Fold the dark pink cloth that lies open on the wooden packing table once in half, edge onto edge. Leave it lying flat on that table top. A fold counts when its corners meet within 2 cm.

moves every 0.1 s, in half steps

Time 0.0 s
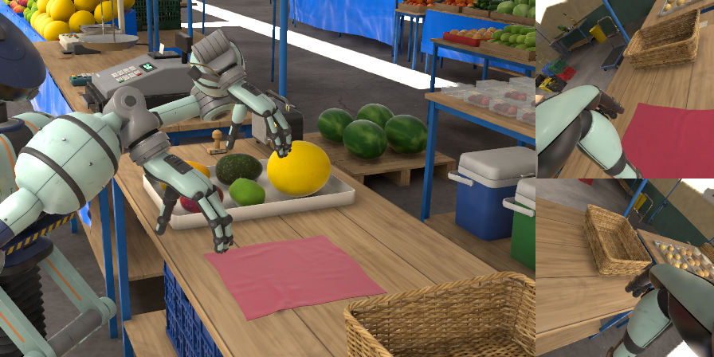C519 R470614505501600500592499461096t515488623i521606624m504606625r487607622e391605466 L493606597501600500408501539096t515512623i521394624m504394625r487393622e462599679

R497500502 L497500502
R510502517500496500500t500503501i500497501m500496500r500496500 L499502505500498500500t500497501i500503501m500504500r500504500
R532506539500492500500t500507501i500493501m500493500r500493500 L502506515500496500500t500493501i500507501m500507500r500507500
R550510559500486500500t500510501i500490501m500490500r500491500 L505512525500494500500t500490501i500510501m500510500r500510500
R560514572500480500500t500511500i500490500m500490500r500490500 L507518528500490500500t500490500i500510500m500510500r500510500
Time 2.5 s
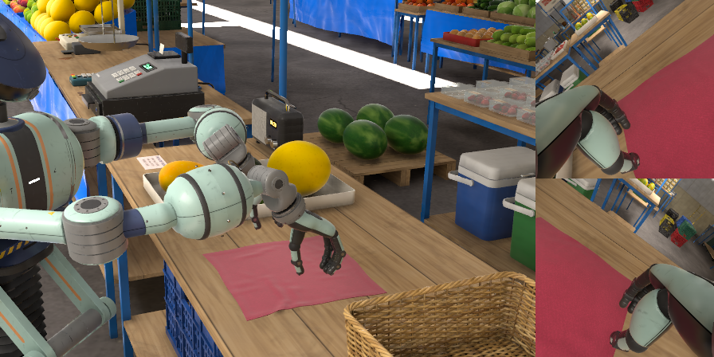C519 R522656563500600500593500536036t515521624i521572625m504573625r488573622e426615514 L500656619500600500407500465037t515479624i521427625m504428625r488427622e457618691

hold
hold
hold
R491496501 L496496500
hold
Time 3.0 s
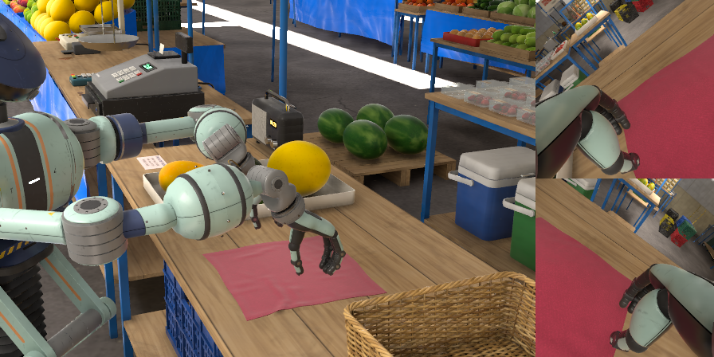C519 R522656563500600500593500536036t515521624i521572625m504573625r488573622e426615513 L500656619500600500406500465037t515479624i521427625m504428625r488427622e457618691

R494496501
hold
hold
R496518500e504508519 L499518498
R497540499e504516519 L499538498
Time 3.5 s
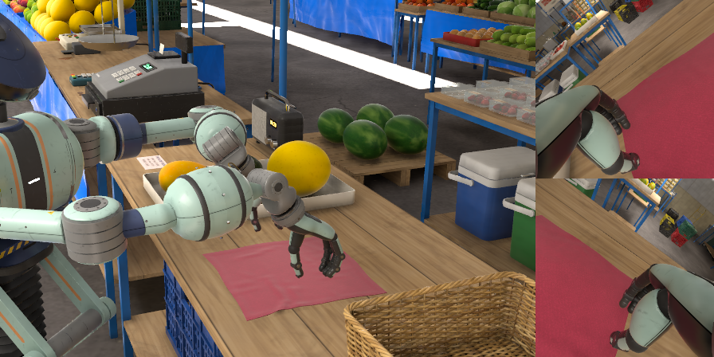C519 R522659563500600500593500536036t515521624i521573625m504573625r488573622e426614513 L500659618500600500406500465037t515479624i521427625m504428625r488427622e457619691

R496544498e506524518 L499546498
R496540500 L500540500
R496532500 L497534502
R494526501 L497526502
R491520501 L496522500
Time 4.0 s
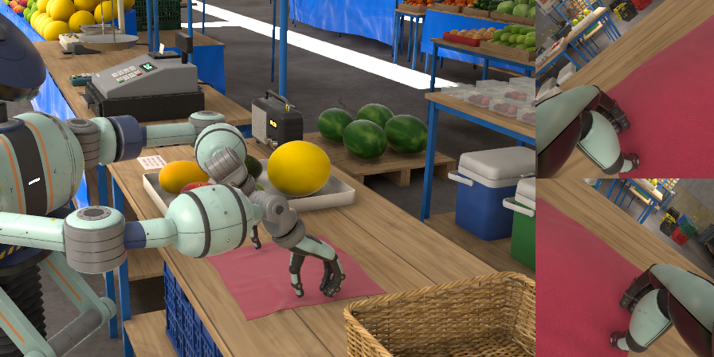C519 R522669563500600500593500536036t515521624i521573625m504573625r488573622e426619513 L500669618500600500406500465037t515479624i521427625m504428625r488427622e457623691

R494516501 L498516501
hold
hold
R496506500 L498508501
hold
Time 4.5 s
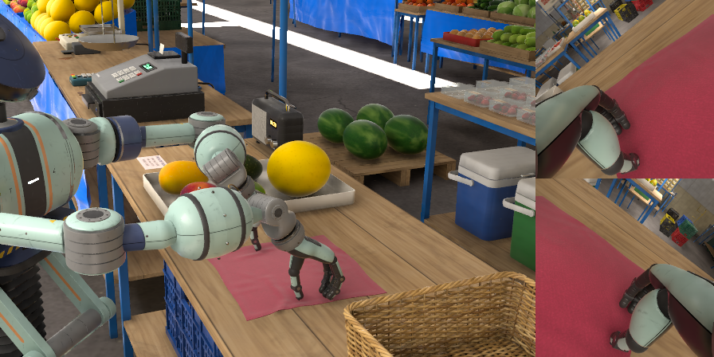C519 R522670563501600500593499536036t515521624i521572625m504572625r488573622e426620513 L500670618501600500407501464037t515479624i521428625m504428625r488427622e457624691

Rt500502500i500499500m500499500r500498500 Lt500499500i500501500m500501500r500502500
R496504500t500505500i500496500m500495500r500495500 L498506501t500496500i500504500m500504500r500505500
R496502500r500495500 L498504501r500505500
Rt500505500i500496500m500495500r500495500 Lt500496500i500504500m500504500r500505500
Rt500505500i500496500m500495500r500495500 Lt500496500i500504500m500504500r500505500
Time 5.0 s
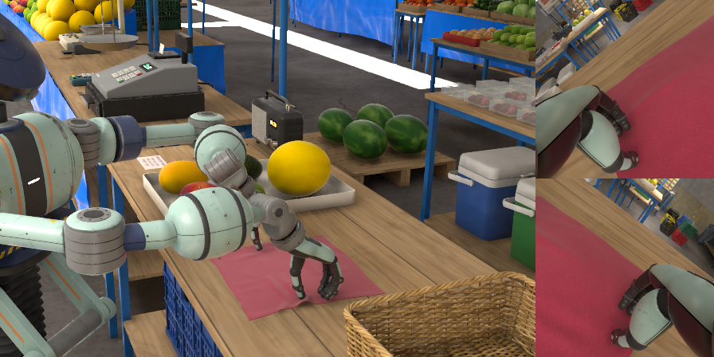C519 R522670563500600500593500536027t515525625i521568625m504567625r488567622e426619513 L500669618501600500407501464030t515476624i521431625m504432625r488433622e457624691

Rt500505500i500496500r500495500 L496502500t500496500i500504500m500504500r500505500
Rt500505500i500496500m500495500r500495500 Lt500496500i500504500m500505500r500505500
Rt500505500i500496500m500495500r500495500 Lt500496500i500504500m500505500r500505500
Rt500506500i500496500m500495500r500495500 Lt500496500i500504500m500505500r500505500
Rt500506499i500496500m500495500r500495500 Lt500496500i500504500m500505500r500505500
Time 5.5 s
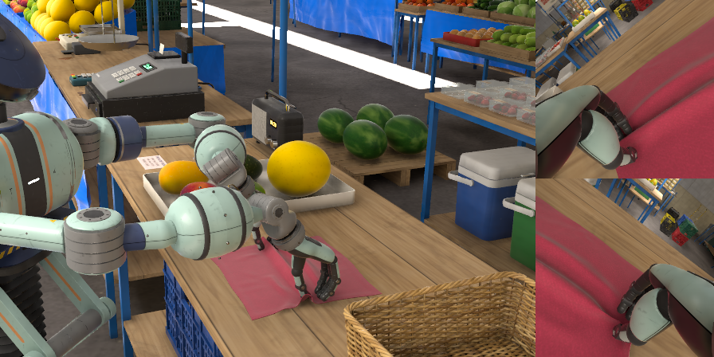C519 R522670563500600500593500536014t515532625i521562625m504559625r488559622e426619513 L500669618501600500407501464017t515470624i521437625m504439625r488441622e457624691

Rt500506499i500495500m500495500r500495500 Lt500496500i500504500m500505500r500505500
Rt500506500i500495500m500495500r500495500 Lt500495500i500504500m500505500r500505500
Ri500495500m500495500r500494500 Lt500495500i500504500m500505500r500505500
Rt500505500i500495500m500495500r500494500 Lt500495500i500504500m500505500r500505500
Rt500507500i500494500m500495500r500494500 Lt500495500i500504500m500505500r500506500
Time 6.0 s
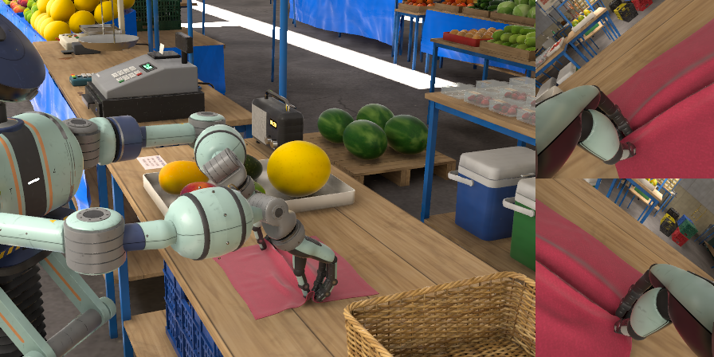C519 R522670563500600500593500536001t515537625i521555626m504552626r488550622e426619513 L500669618501600500406501465005t515465625i521444625m504447625r488449622e457624691

Rt500507500i500494500m500494500 Lt500494500i500504500m500505500
Rt500508499i500493499 Lt500493500i500505500m500505500
Rt500506498i500496499m500498499 Lt500493500i500505500m500504500
Rt500512497i499493498m500496498 Lt500491499i500505499
Rt501517495i499491497m500495497 Lt500492499i500505499m500502499
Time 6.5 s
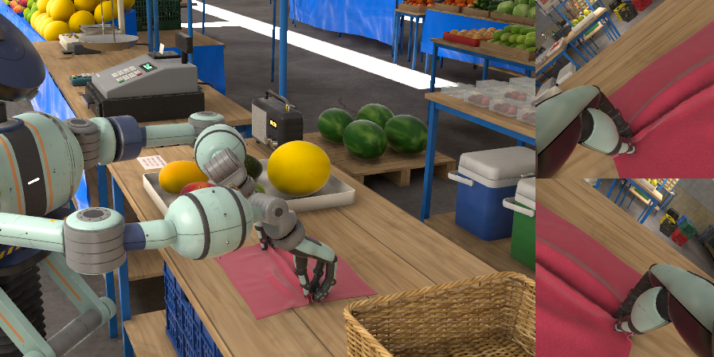C519 R522670563501600500593500536000t515539626i521552626m504550626r488547622e426619513 L500669618501600500406501465000t515462626i521448626m504451627r488453622e457624691

Rt501518494 Lt500489496m500504498
L499506503t501484495i499509497m500505497
R495504499 Lt501480493i499511496m500506497
Lt501480494
R496492500 L499494503
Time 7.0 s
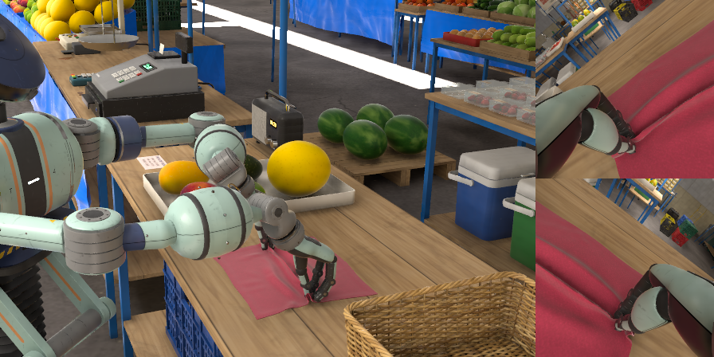C519 R522670563500600500593500536000t515540626i522551626m503550626r488547622e426619513 L500669618500600500406500465000t516462626i522449626m503453625r488453622e457624691

R496472500 L499472503
R498444501 L503446501
R499422503501500497500 L504424502t500480493
R501412506502500492500 L507412505
R506408510505500485500e505492520 L513408506t500480494e514466480
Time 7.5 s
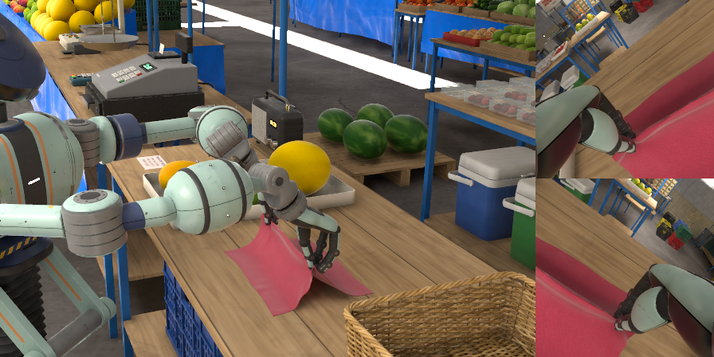C519 R524652564504600501593495536000t515540626i522551626m503550626r488547622e426612514 L502652619500600500406500465000t516461626i523449626m503454625r488453622e457619691

R512414509507500484500e503478521 L519412505e515466478
R514426508505500485500e502468527 L523420508e516472477
R518432511504500486500e504470539 L524436509
R514454513504500491500e509488548 L524452509
R508472507503502494500 L518468508
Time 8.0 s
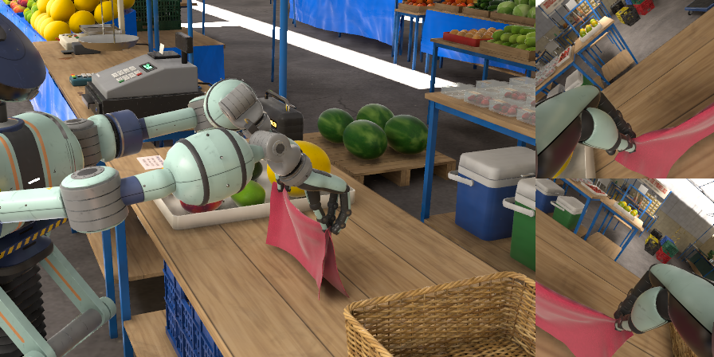C519 R530635566515599506592483535000t515540626i522551626m503550626r488547622e425603518 L509634621500600500406500465000t516461626i523448626m503453625r488453622e459611688

L507486505
hold
R492498502
hold
R492498502
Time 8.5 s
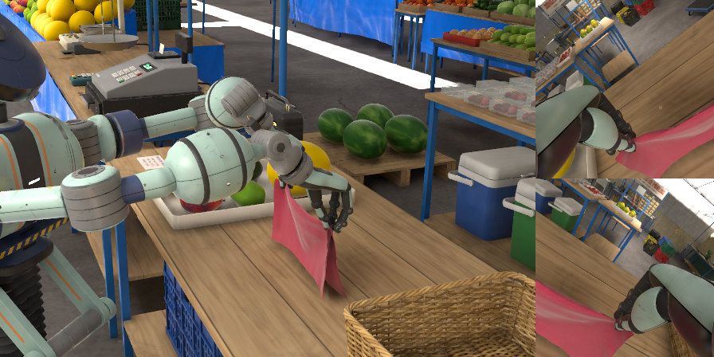C519 R530634566516599506592483535000t515540626i522551626m503550626r488547622e425603518 L510633621500600500406500465000t516461626i523448626m503453625r488453622e459610688

hold
hold
L497500499
R493498500
hold
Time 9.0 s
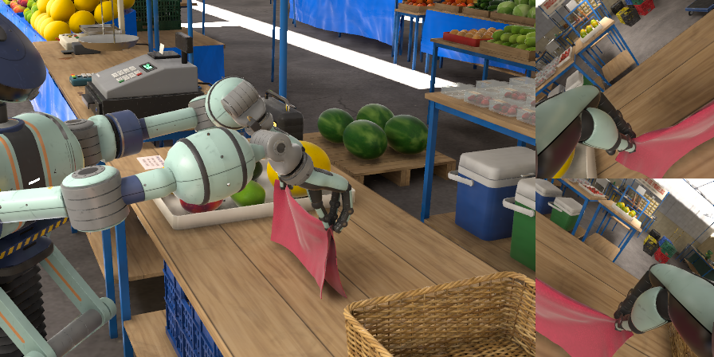C519 R530634566516599506592483535000t515540626i522551626m503550626r488547622e425603518 L510633621500600500406500465000t516461626i523448626m503453625r488453622e459610688

hold
hold
R491498501
hold
hold
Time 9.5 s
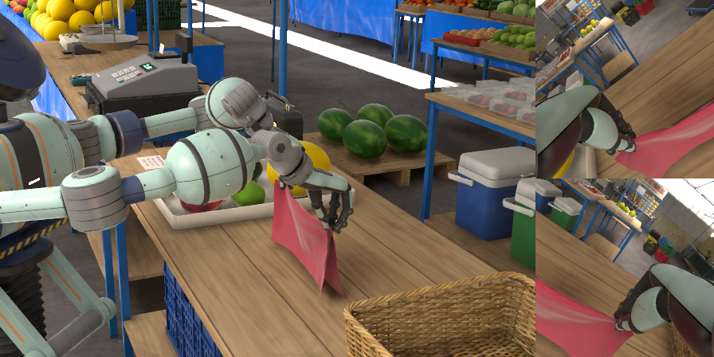C519 R530634566516599506592483535000t515540626i522551626m503550626r488547622e425603518 L510633621500600500406500465000t516461626i523448626m503453625r488453622e459610688

R482506497 L485508497
R466518490 L467520491e507504489
R452532481 L453534483e505498493
R441544479 L444544479e507506489
R440554480 L441550479e512518484
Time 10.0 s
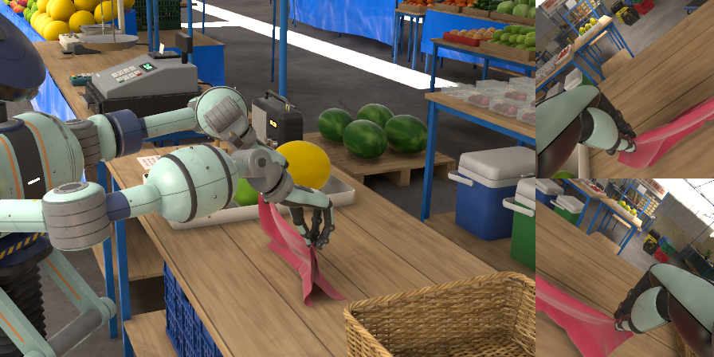C519 R520643562517598506592482535000t515540626i522551626m503550626r488547622e422605504 L499642617501600501407501465000t516461626i523448626m503453625r488453622e458611689

R441554481 L444554479e512512481
R442554480 L444558479e512504481
R442556480 L442558480e514510480
R442554480 L444554479e517514474
R443552482498500501500 L447552480e518506471
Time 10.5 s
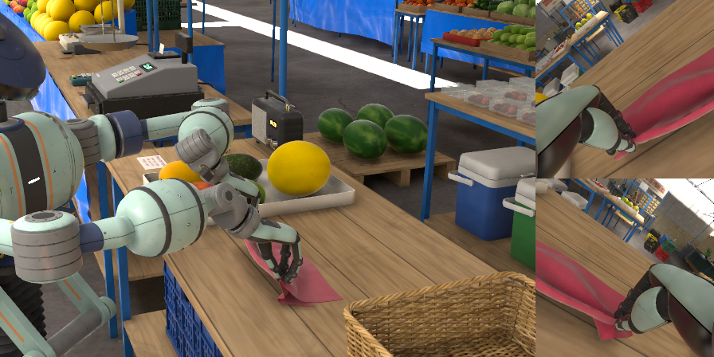C519 R505659556517598506592482535000t515540626i522551626m503550626r488547622e414610488 L485658611501600500406501465000t516461626i523448626m503453625r488453622e460613686

R449548483 L451546482e518498467
R457538486 L457536486e516494472
R463530489 L462528487e515490470
R469524490 L469522490e513488471
R480510493 L480512493e511492482
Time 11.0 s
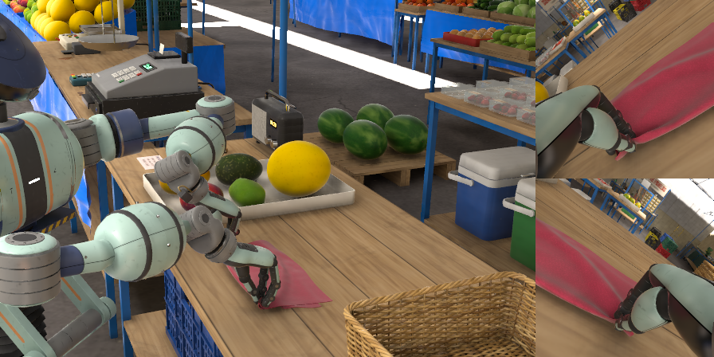C519 R496668552516598506592483535000t515540626i522551626m503550626r488547622e408615480 L475667607501600500406501465000t516461626i523448626m503453625r488453622e463610680

R488504500 Le506496490
hold
hold
hold
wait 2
R498498504
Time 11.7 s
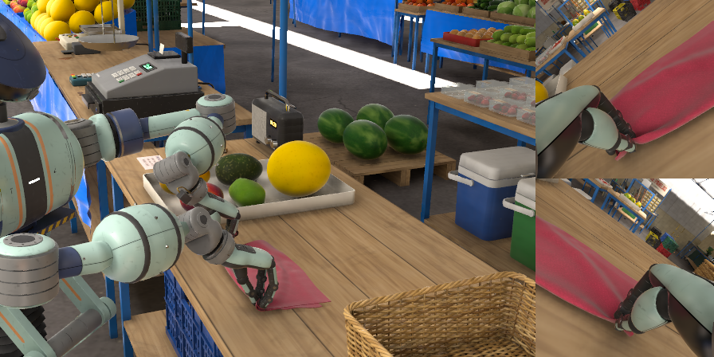C519 R495668552516599506592483535000t515540626i522551626m503550626r488547622e408616479 L475667607500600500406500465000t516461626i523448626m503453625r488453622e463609680

hold
hold
hold
hold
Rt501510496i499496498m501499498r500504500 Lt500487496i498506498m501499500r500496500
Rt501498499i499506500m501508500r499514501 Lt499500498i499495500m500489500r500490500
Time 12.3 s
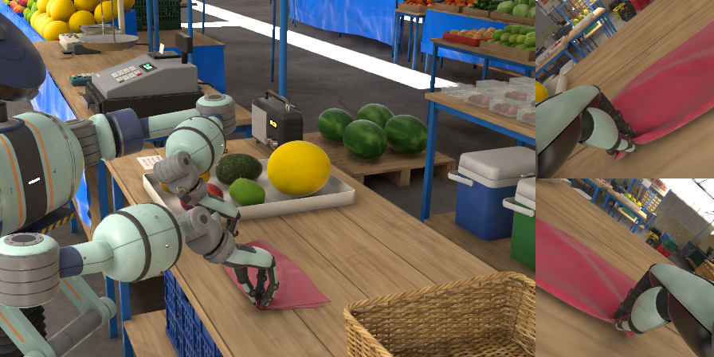C519 R495668553516599506592483535000t515540626i522551626m503550626r488548622e408616480 L475667607500600500406500465000t516461626i522448626m503453625r488452622e463609679

Rt500489499i499513501m501512500r500516500 Lt499510498i499488499m500485500r500486500
Rt501488499i500516500m500513500r501510499 Lt500512498i499486499m501487500r500485501
Ri500509498m500509500r500508499 Lt500511499m501490500r500491500
Rt500496500i500505499 Lt500505500r500495500
Rr500503500 Lt500501500i500499500
